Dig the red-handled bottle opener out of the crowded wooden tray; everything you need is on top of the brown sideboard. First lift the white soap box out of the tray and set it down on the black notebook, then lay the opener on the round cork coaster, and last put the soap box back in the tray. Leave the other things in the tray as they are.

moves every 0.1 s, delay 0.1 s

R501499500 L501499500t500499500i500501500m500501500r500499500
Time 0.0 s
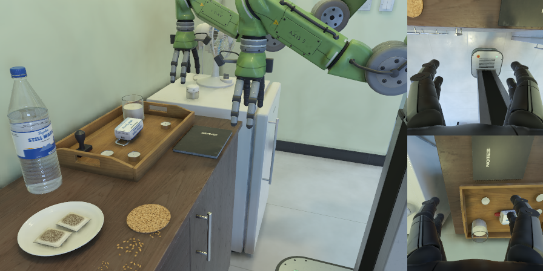C525 R483570527501600500469501405126t518426647i518574647m482574647r482426647e556532516 L528568437500600499532501595126t518574647i518426647m482426647r482574647e595534410

R502498502 L496500504t500494500i500506500m500506500r500494500
R503496506500501500500 L488500509t500488500i500512500m500512500r500488500
R504495511500503500500 L478499516501500501500t500488500i500512500m500512500r500488500
R504494516500504500500 L470499522502500502500t500496501i500505501m500506501r500495501
R504493518500504500500 L464499526503500504500t500486503i500523503m500523503r500477503
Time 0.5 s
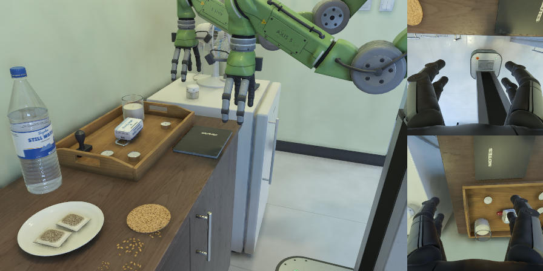C525 R484568530501600501466501406126t518426647i518574647m482574647r482426647e556532517 L521568443500600500532500595108t518562647i518438647m482438647r482562647e589534413

R505492519500504500500 L459497528503500505500t500502500i500502500m500502500r500498500
R506492519500504500500 L457495529504500505500t500501499e462501519
R507493518500503500500 L457493530504499505500t500504498i500495498m500495498r500505498e464494518
R507492517500503500500 L457493530504499506500t500487501i500519500m500519500r500481500e465495519
R507492517500504500500 L457492530505500506500t500499499i500497499m500497499r500503499
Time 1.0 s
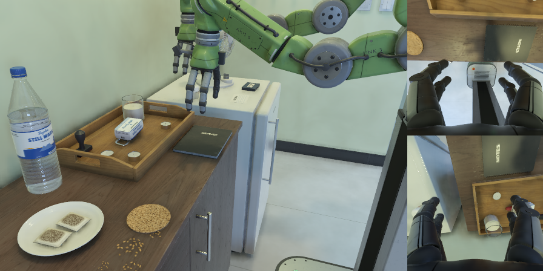C525 R486565541501600500460501408126t518426647i518574647m482574647r482426647e557529522 L497566458494600505531498595102t518560647i518443647m482443647r482557647e568534422

R507493518500504500500 L457492530505500506500i500494499r500506499
R507492517500504500500 L457491530505500506500
R507492517500504500500 L457491529505500506500
R508493517500504499500 L457491529504499506500
R509493516500504499500 L458491528504499506500
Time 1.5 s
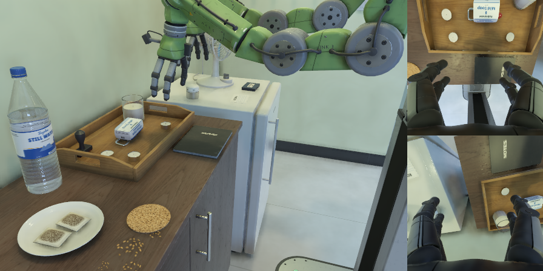C525 R489561551501600500453500412126t518426647i518574647m482574647r482426647e558526527 L473563474486598511531494595103t518560646i518441647m482440647r482559647e548531433

R509492516501504500500 L458490528505500506500
R509492516501504500500 L459491528505500506500
R509491516500504500500 L460491527505500506500
R509491516500504500500 L463491525504500506500
R509492516500504500500 L468492521503499505500
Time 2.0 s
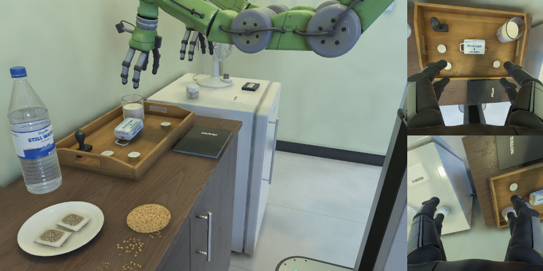C525 R493557560501600500446501416126t518426647i518574647m482574647r482426647e560522532 L450559490478596517532490594104t518560646i518440647m482440647r482560647e531521443

R508493513500503500500 L474494518
R507494510500502500500 L479495515502500503500
R505496505 L486496509
hold
L500499498501500501500
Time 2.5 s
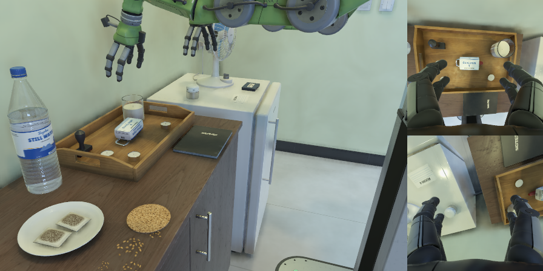C525 R495555566501600500443500418126t518426647i518574647m482574647r482426647e562519535 L437556498475595519531489594104t518560646i518440647m482440647r482560647e522507449

hold
hold
R502499499 L502499499
hold
L504498498
hold
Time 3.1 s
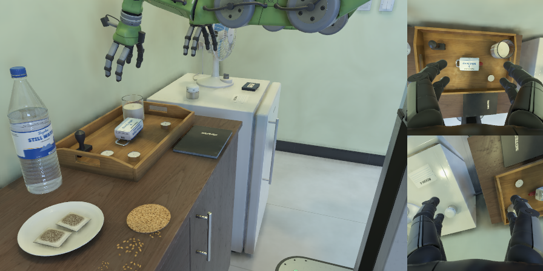C525 R496555566501600500443501418126t518426647i518574647m482574647r482426647e562519535 L437556498474595520531489594104t518560646i518440647m482440647r482560647e522508449

hold
hold
R502500498 L502501499
R501505499e498504501 L502505499e498503501
R501512499e498511501 L502512499e498510501
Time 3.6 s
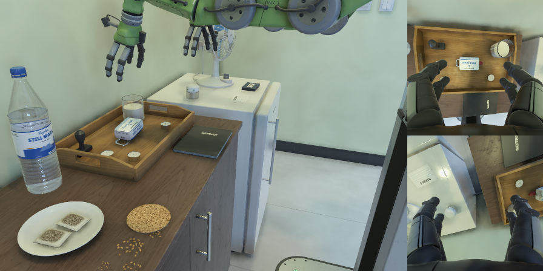C525 R496555566501600500443501418126t518426647i518574647m482574647r482426647e562519535 L438556498474595520531489594104t518560646i518440647m482440647r482560647e522508449

R502518499e498518501 L501519498e498515500
R501522499e498522501 L501522498e498518500
R501522499e497523501 L501522499e498519500
R502521499e498522501 L502522499e498520501
R502519499e498520501 L502519499e498519501
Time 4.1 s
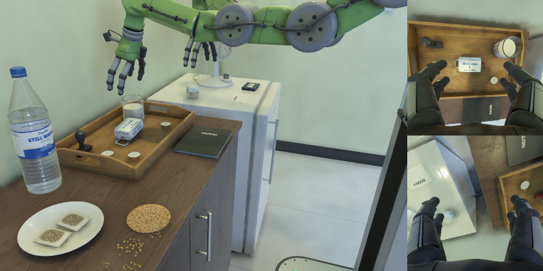C525 R496567566501600500443501418126t518426647i518574647m482574647r482426647e562529535 L438568498474595520531489594104t518560646i518440647m482440647r482560647e522518449

R502520498e497521501 L502520498e498519500
R502519498e497521501 L502519498e498518500
R501518499e497520501 L502518498e498517501
R501518499e497519501 L502519499e498517501
R502518499e498519501 L502519499e498517501
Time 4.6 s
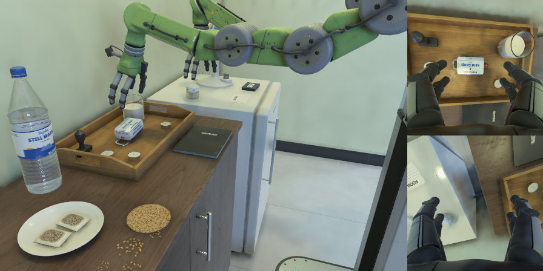C525 R496578566501600500443501418126t518426647i518574647m482574647r482426647e562541535 L438579498474595520531489594104t518560646i518440647m482440647r482560647e522529449

R502518499e498519501 L501518499e498517501
R501517499e497518501 L501517499e498517501
R501513498e497515501 L502513498e497516501
R501506498e497509501 L502506498e498508501
hold
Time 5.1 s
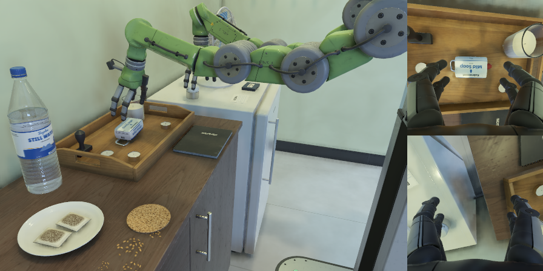C525 R496587566501600500443501418126t518426647i518574647m482574647r482426647e562551535 L438588498474595520531489594104t518560646i518440647m482440647r482560647e522540449

hold
L502499499
R502499499
hold
L501505498
L501512498
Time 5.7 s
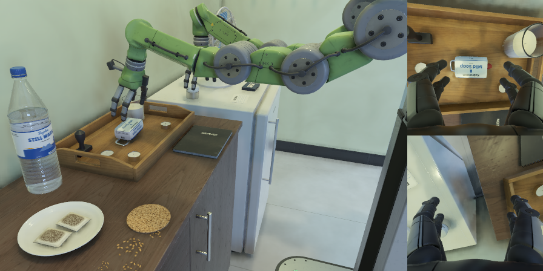C525 R496587566501600500443501418126t518426647i518574647m482574647r482426647e562551535 L438588498474595520531489594104t518560646i518440647m482440647r482560647e522541449

L501520498
L501525498
L501526498
L501523499
L501518499
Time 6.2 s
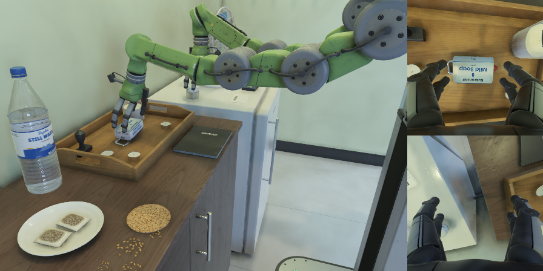C525 R496587566501600500443501418126t518426647i518574647m482574647r482426647e562551535 L438600498475595520531489594104t518560646i518440647m482440647r482560647e522544448

L502514499
L502509498
L502503498
hold
hold
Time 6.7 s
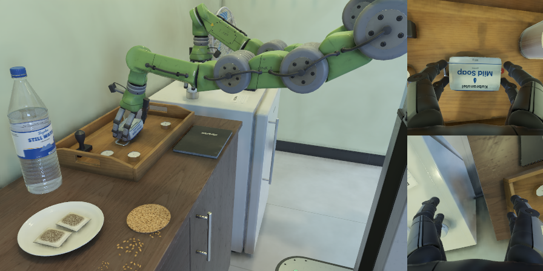C525 R496587566501600500443501418126t518426647i518574647m482574647r482426647e562551535 L437606498474595520531489594104t518560646i518440647m482440647r482560647e522546448

Lt500498500m500501500
Lt500493500i500505500m500505500r500495500
Lt500494500
Lm500505500
Li500505500m500505500r500495500
Lt500499500i500505500m500505500r500495500
Lt500499500i500505500m500505500r500495500
L502499499t500497500i500501500m500501500r500499500
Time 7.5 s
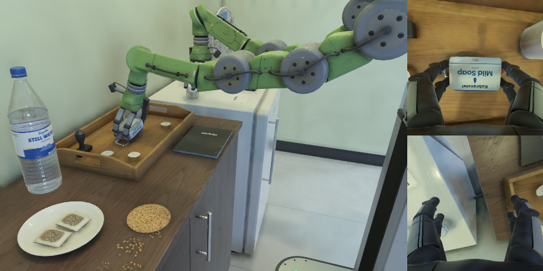C525 R496587566501600500443501418126t518426647i518574647m482574647r482426647e562551535 L437606498474595520531489594091t518554646i518447647m482447646r482553647e522546448

Lt500496500r500501500
Li500508501m500508501r500492501
Lt500490501i500519500m500520500r500481500
Lt500483500i500530498m500530498r500471498
Lt500482499i500529497m500529497r500471497
Lt500482499
hold
L503495498
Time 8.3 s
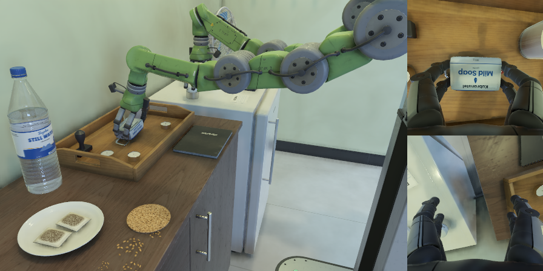C525 R496587566501600500443501418126t518426647i518574647m482574647r482426647e562551535 L437606498474595520531489594085t518551647i518450647m482450647r482551647e522546448

L504487499
L505477499
L508468499
L516464498499501500500
L527463499
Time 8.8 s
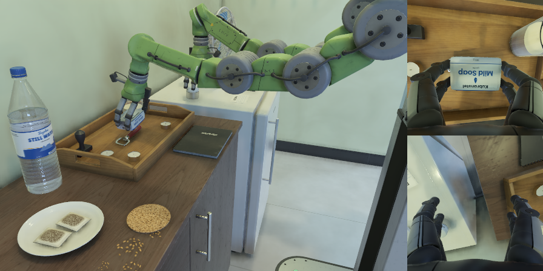C525 R496587566501600500443501418126t518426647i518574647m482574647r482426647e562551535 L440596498474594520532489594085t518551647i518450647m482450647r482551647e524546448

L539469498498500500500
L548479497497500500500
L552489497497500500500
L553495497497500500500
L553499497497500500500
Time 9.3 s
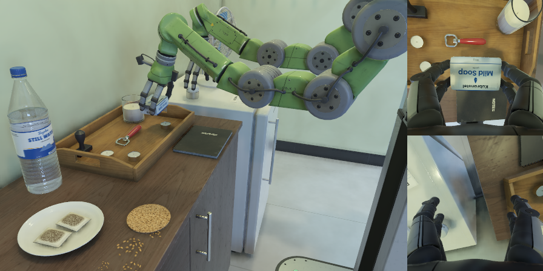C525 R496587566501600500443501418126t518426647i518574647m482574647r482426647e562551535 L463584497472595517532493594085t518551647i518450647m482450647r482551647e538555447

L554501497497500500500
L554502496497500499500
L552505497496500499500
L549511498
L544520498497500500500
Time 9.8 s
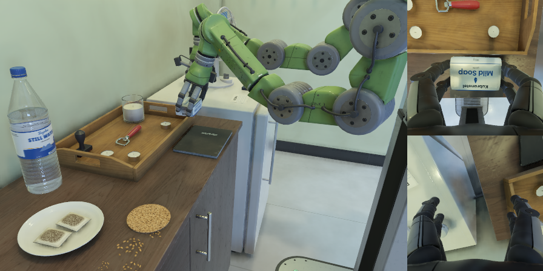C525 R496587566501600500443501418126t518426647i518574647m482574647r482426647e561551535 L491585496471595512532498595085t518551647i518450647m482450647r482551647e557564442

L534527498497500500500
L521531498
L510529498
L505525498499500500500
L503516498
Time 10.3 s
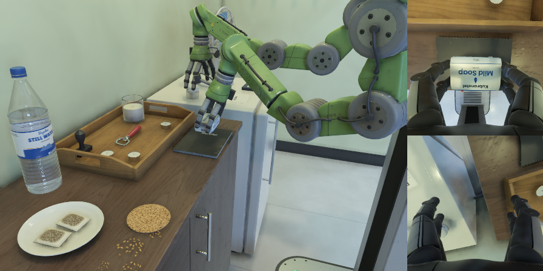C525 R496587566501600500443501418126t518426647i518574647m482574647r482426647e561551535 L504600496471595509532501595085t518551647i518450647m482450647r482551647e568574437

L502507499
hold
hold
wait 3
L499499499
hold
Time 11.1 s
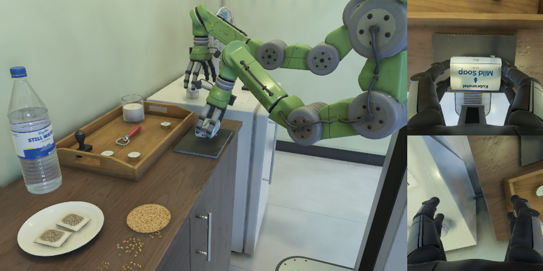C525 R496587566501600500443501418126t518426647i518574647m482574647r482426647e561551535 L505604496471595509532501595085t518551647i518450647m482450647r482551647e569576436

hold
hold
L501505498
L501511497
L501513498
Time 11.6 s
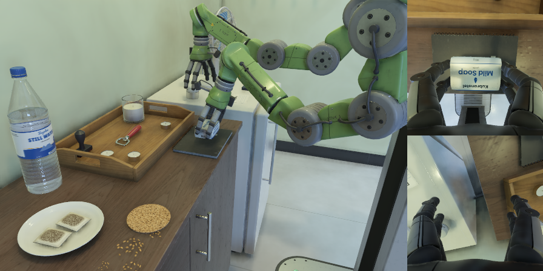C525 R496587566501600500443501418126t518426647i518574647m482574647r482426647e561551535 L504605495471595509532501595085t518551647i518450647m482450647r482551647e569576436

L500510498
L501507498
L501505499
hold
hold
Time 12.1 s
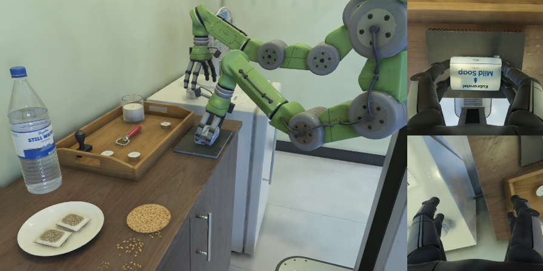C525 R496587566501600500443501418126t518426647i518574647m482574647r482426647e561551535 L504610495470595509532501595085t518551647i518450647m482450647r482551647e570579435

hold
Lt500491500i500514500m500514500r500485500
Lt500500501i500500501m500500501r500500501
Lt500501500i500499500m500499500r500501500
Lt500501500i500499500m500499500r500501500
Lt500501500i500499500m500499500r500501500
L500500499t500502500i500498500m500498500r500502500
Lt500508500i500492500m500492500r500508500
Lt500507500
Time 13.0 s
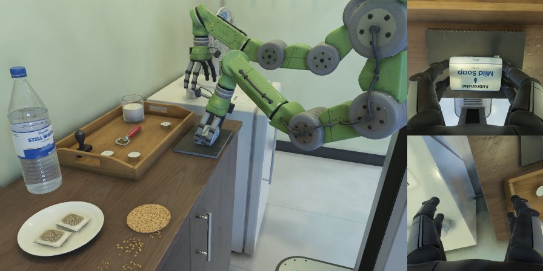C525 R496587566501600500443501418126t518426647i518574647m482574647r482426647e561551535 L504610495471595509532501595092t518555647i518447647m482447647r482555647e570579435

Lt500504500r500504500
hold
hold
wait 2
L501498499
L501497499
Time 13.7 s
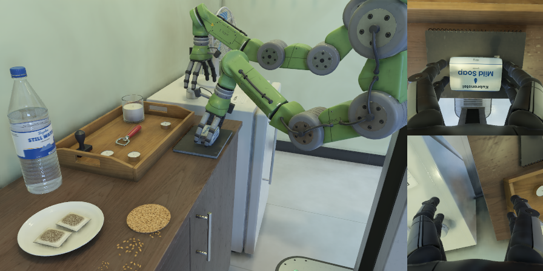C525 R496587566501600500443501418126t518426647i518574647m482574647r482426647e561551535 L504610495471595509532501595105t518560647i518440647m482440647r482560647e570579435

L501495499
L500488499
L498477500
L494468501501497499500
L490464501503491499500
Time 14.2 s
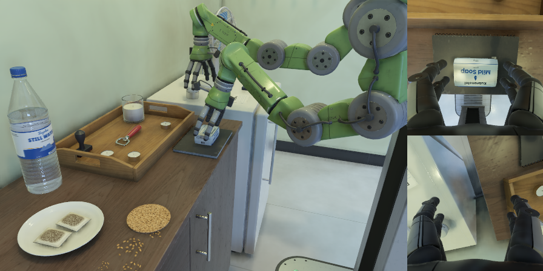C525 R496587566501600500443501418126t518426647i518574647m482574647r482426647e561551535 L503603495471595509532501595105t518560647i518440647m482440647r482560647e569576436

L487466501505486499500
L484472501505484498500
L481479502506483498500
L479483503506482498500
L476487503506482498500
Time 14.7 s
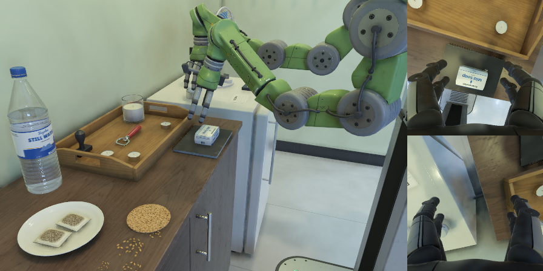C525 R496587566501600500443501418126t518426647i518574647m482574647r482426647e561551535 L494588497471595510504491599105t518560647i518440647m482440647r482560647e561568442

L475491503506483499500
L475494503506483499500
L474496503507482499500
L474497504507482499500
L474498504506483499500
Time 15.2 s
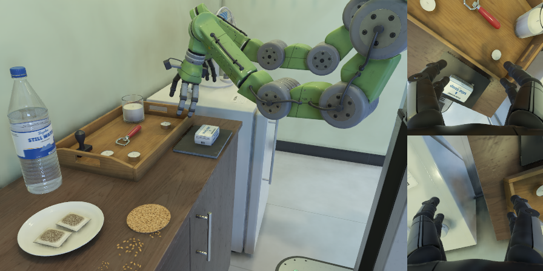C525 R496587566501600500443501418126t518426647i518574647m482574647r482426647e561551535 L480584499471595511470480593105t518560647i518440647m482440647r482560647e551563447

L474499503506483499500
L473499503507482499500
L473499503507482499500
L474499503507483499500
L474500503507483499500
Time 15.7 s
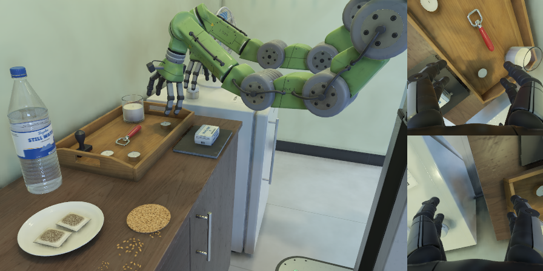C525 R496587566501600500443501418126t518426647i518574647m482574647r482426647e562551535 L465584501471595511440473575105t518560647i518440647m482440647r482560647e540558451

L474500503507483499500
L474501503506482499500
L473502503506482499500
L473504504507483499500
L473507503507483499500
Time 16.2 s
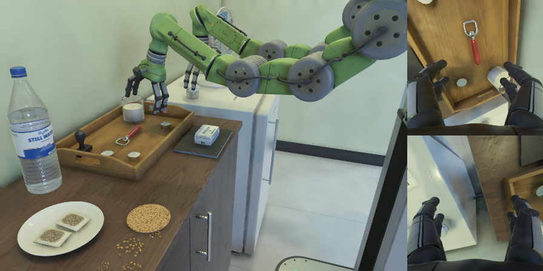C525 R496587566501600500443501418126t518426647i518574647m482574647r482426647e562551535 L449585504470595512418468548105t518560647i518440647m482440647r482560647e530550454

L478511502505486500500
L486516502504492501500
L494514501502497501500
L499507500501499501500
hold
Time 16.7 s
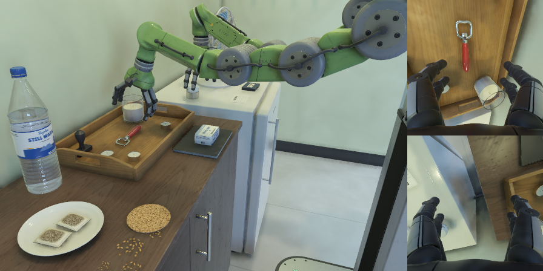C525 R496587566501600500443501418126t518426647i518574647m482574647r482426647e562551535 L440592505469594512411467530105t518560647i518440647m482440647r482560647e524543455

hold
hold
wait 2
L502499498
hold
hold
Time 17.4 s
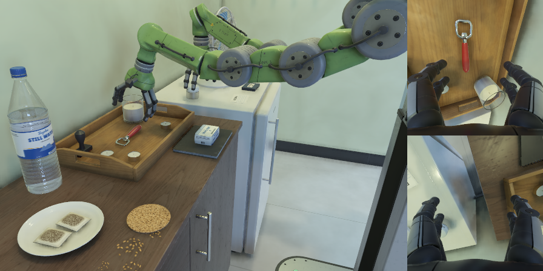C525 R496587566501600500443501418126t518426647i518574647m482574647r482426647e562551535 L440592505468594513411466530105t518560647i518440647m482440647r482560647e525544455

L502506499t500496500i500502500m500502500r500498500
L502513499t500491500i500507500m500508500r500492500
L502517500501500499500t500488500i500511500m500511500r500489500
L502518500i500511500m500511500r500489500
L502519500501500500500t500494500i500511500m500511500r500489500
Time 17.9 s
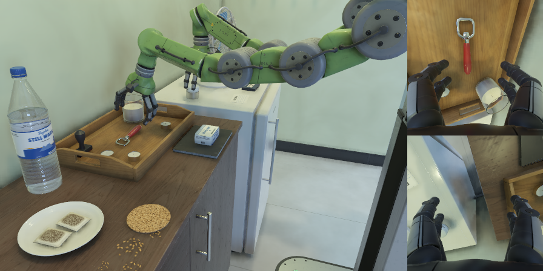C525 R496587566501600500443501418126t518426647i518574647m482574647r482426647e562551535 L440597506469594513411466530091t518552647i518445647m482446647r482554647e525545455

L503519499t500497500i500511500m500512500r500488500
L502516499t500496500i500511500m500512500r500488500
L502514499t500494500i500512500m500512500r500488500
L502510499t500492500i500512500m500512500r500488500
L502508499t500492500i500512500m500512500r500488500
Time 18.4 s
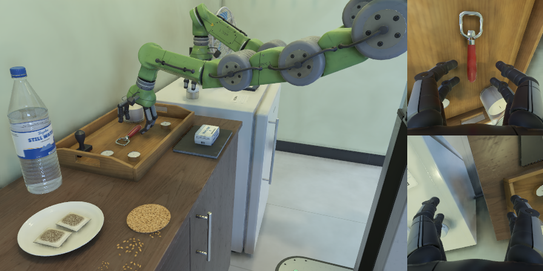C525 R496587566501600500443501418126t518426647i518574647m482574647r482426647e562551535 L441607506469594514411467530067t518544647i518461647m482463647r482538647e525547455

L502504499t500489500i500505500m500505500r500495500
Lt500488500i500506500m500505500r500495500
Lt500492500i500501500m500501500r500499500
Lt500497499i500510498m500510498r500490498
Lt500498500i500502500m500502500r500498500
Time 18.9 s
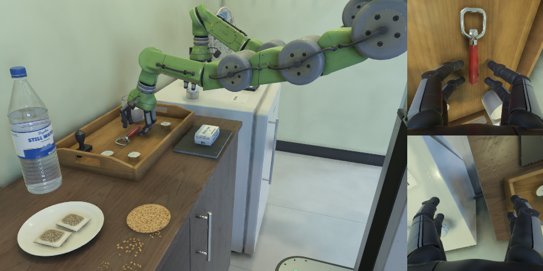C525 R496587566501600500443501418126t518426647i518574647m482574647r482426647e562551535 L441610506469594514411466530041t518529647i518472647m482473647r482527647e525547455

Lt500495499i500506499m500505499r500495499
Lt500488497i500512496m500512496r500488496
L502498497t500499500i500499500m500499500r500501500
Lt500501501i500496501m500496501r500504501
hold
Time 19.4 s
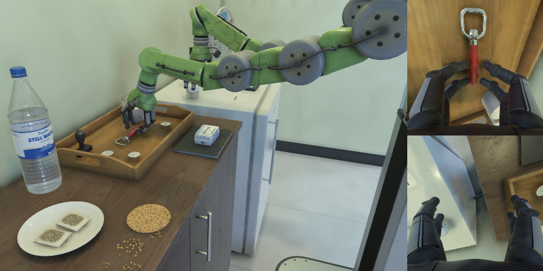C525 R496587566501600500443501418126t518426647i518574647m482574647r482426647e562551535 L441610506469594514411466530022t518520645i518483644m482484644r482517644e525548455

Lm500495501
hold
L502500499
L502502499r500501500
L502503498
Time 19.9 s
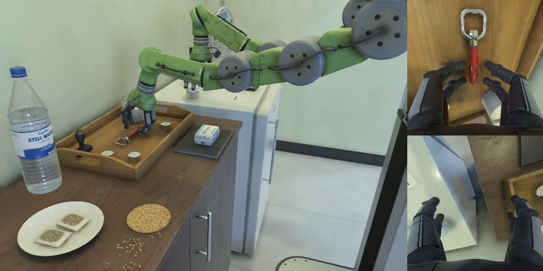C525 R496587566501600500443501418126t518426647i518574647m482574647r482426647e562551535 L441610506469594514411466530033t518525647i518476647m482475646r482524646e525548455

L502504498
L502504498
L502503498
L502498498
Li500498501
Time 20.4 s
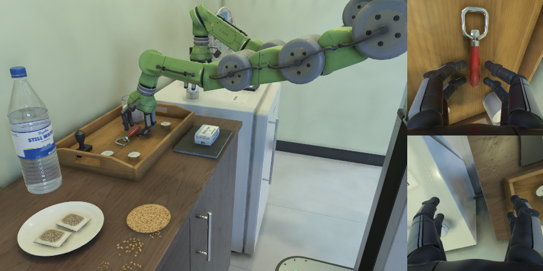C525 R496587566501600500443501418126t518426647i518574647m482574647r482426647e562551535 L441612506469594514411466530032t518525647i518477646m482475646r482525646e525547455

hold
hold
hold
hold
L502501498t500495500i500505500m500504500r500495500
L502502498
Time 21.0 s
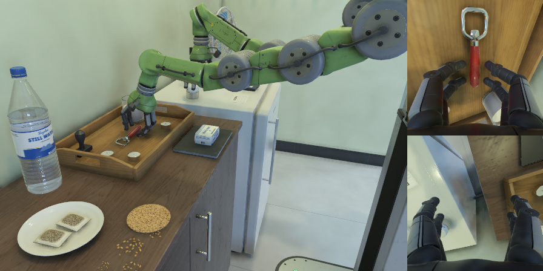C525 R496587566501600500443501418126t518426647i518574647m482574647r482426647e562551535 L441611506469594514411466530033t518525647i518476647m482475646r482525646e525547455

L502503498t500495500m500504500
L502503498t500495500i500504500m500504500r500495500
L502503498t500495500i500504500m500504500r500495500
Lt500495500i500503501m500504501
Lt500499500i500503501m500503501r500495500
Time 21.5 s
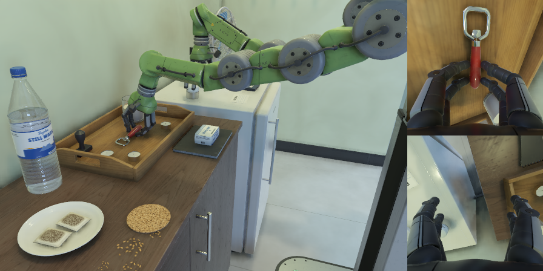C525 R496587566501600500443501418126t518426647i518574647m482574647r482426647e562551535 L441612506469594514411466530017t518517647i518484646m482482646r482518647e525547455

Lt500497499i500502500m500502500r500496499
Lt500491496i500511495m500512495r500487495
Lt500484493i500520491m500520491r500478490
Lt500482492i500522489m500523489r500475488
Lm500522490r500476489
